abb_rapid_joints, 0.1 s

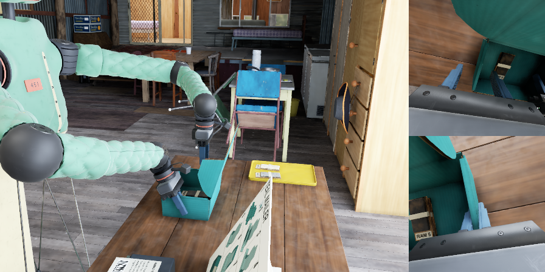R joints 80 38 -109 118 -139 71 -88, 696 -76 29, 47 1 -88, 4 -100 0, 9. L joints 76 47 -88 112 77 -85 69, 703 170 121, 0 0 -100, 5 -100 0, 62. Torso joints 723. Base. Camera 1018 -1161 646, -22 93 -30, 97 23 1
T_ROB_R: MoveAbsJ [80.1,37.7,-108.9,117.9,-139.3,70.9,-88.0], vmax, fine, tool0;
T_ROB_R: g_MoveTo 9.1;
T_ROB_L: MoveAbsJ [76.2,46.6,-88.4,112.3,77.5,-85.4,69.0], vmax, fine, tool0;
T_ROB_L: g_MoveTo 62.3;
Set_torso [723.2];
Set_base [0.0,0.0,0.0];

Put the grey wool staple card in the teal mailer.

T_ROB_R: MoveAbsJ [79.9,37.6,-109.1,117.7,-139.5,70.7,-88.0], vmax, fine, tool0;
T_ROB_R: g_MoveTo 0.0;
T_ROB_L: MoveAbsJ [76.5,51.5,-88.5,111.9,78.6,-84.7,64.3], vmax, fine, tool0;
